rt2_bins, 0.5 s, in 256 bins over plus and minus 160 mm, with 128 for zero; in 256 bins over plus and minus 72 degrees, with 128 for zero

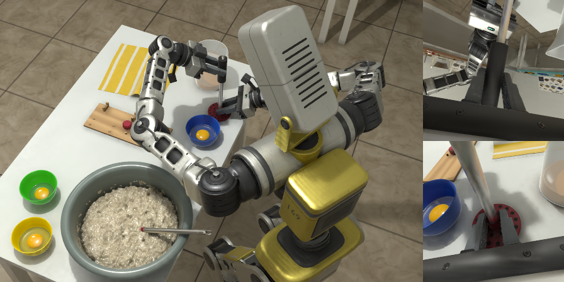R 482 -95 25, 55 67 -50, 77 -64 0, 21. L 487 -88 216, -38 -78 -49, 90 -44 0, 27. Base. Camera -449 614 1403, 48 -35 -80, -56 -83 3

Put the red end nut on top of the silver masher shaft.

0 128 128 128 128 128 128 255 132 137 134 128 128 128 144 128 128 128
